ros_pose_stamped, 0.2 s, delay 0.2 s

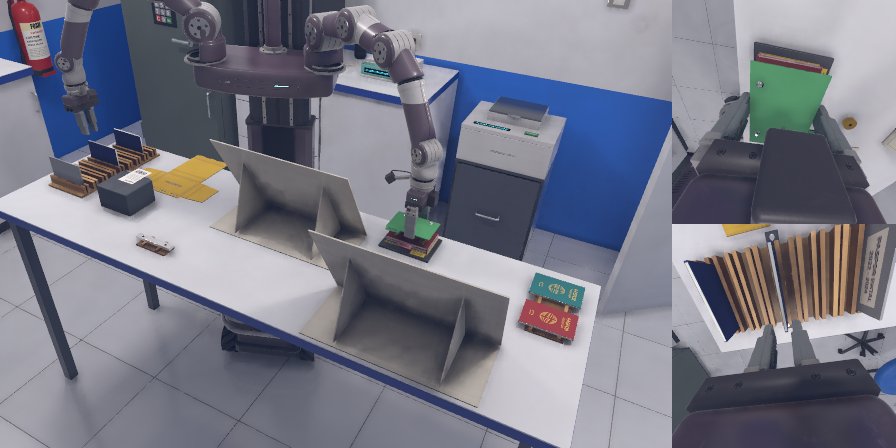R 146 -580 140, 3 8 -100, 94 -35 0, 24. L 419 503 68, 1 0 -100, 93 -38 1, 89. Base. Camera 1700 408 915, -82 -8 -56, -12 99 3
right_pose: {position: {x: 0.1460, y: -0.5800, z: 0.1405}, orientation: {x: -0.822, y: -0.568, z: -0.037, w: 0.024}}
right_gripper: {position: 0.0243}
left_pose: {position: {x: 0.4191, y: 0.5027, z: 0.0682}, orientation: {x: 0.830, y: 0.558, z: 0.004, w: 0.003}}
left_gripper: {position: 0.0887}
base: {forward: 0.0000, left: 0.0000, turn_left: 0.000}

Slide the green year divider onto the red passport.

right_pose: {position: {x: 0.1461, y: -0.5800, z: 0.1404}, orientation: {x: -0.822, y: -0.568, z: -0.037, w: 0.024}}
left_pose: {position: {x: 0.4193, y: 0.5035, z: 0.0625}, orientation: {x: 0.830, y: 0.558, z: -0.001, w: 0.002}}
left_gripper: {position: 0.0780}
